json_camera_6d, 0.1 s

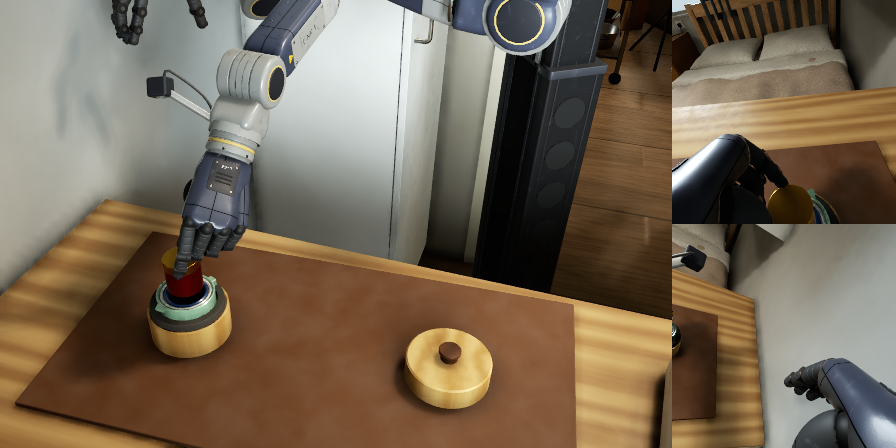R -249 -289 1011, -1 85 53, -74 35 -57, 96, tips 15 -12 123, 21 106 124, 4 106 125, -13 107 122, -28 104 102. L -192 40 854, -41 75 52, -8 -60 80, 26, tips 15 -18 124, 15 -73 125, 6 -45 62, -10 -43 56, -22 -42 51. Camera 676, 0 -81 -59
{"right": {"position": [-0.249, -0.289, 1.011], "rotation": [0.668, 0.398, -0.629, -0.744, 0.351, -0.568], "gripper": 0.096, "thumb": [0.015, -0.012, 0.123], "index": [0.021, 0.106, 0.124], "middle": [0.004, 0.106, 0.125], "ring": [-0.013, 0.107, 0.122], "little": [-0.028, 0.104, 0.102]}, "left": {"position": [-0.192, 0.040, 0.854], "rotation": [-0.909, -0.284, -0.306, -0.083, -0.596, 0.799], "gripper": 0.026, "thumb": [0.015, -0.018, 0.124], "index": [0.015, -0.073, 0.125], "middle": [0.006, -0.045, 0.062], "ring": [-0.010, -0.043, 0.056], "little": [-0.022, -0.042, 0.051]}}

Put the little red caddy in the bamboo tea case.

{"right": {"position": [-0.249, -0.289, 1.011], "rotation": [0.668, 0.398, -0.629, -0.744, 0.351, -0.568], "gripper": 0.096, "thumb": [0.015, -0.012, 0.123], "index": [0.021, 0.106, 0.124], "middle": [0.004, 0.106, 0.125], "ring": [-0.013, 0.107, 0.122], "little": [-0.028, 0.104, 0.102]}, "left": {"position": [-0.193, 0.041, 0.855], "rotation": [-0.909, -0.284, -0.306, -0.083, -0.595, 0.799], "gripper": 0.011, "thumb": [0.016, -0.032, 0.121], "index": [0.016, -0.058, 0.122], "middle": [0.006, -0.045, 0.062], "ring": [-0.010, -0.043, 0.055], "little": [-0.022, -0.042, 0.051]}}
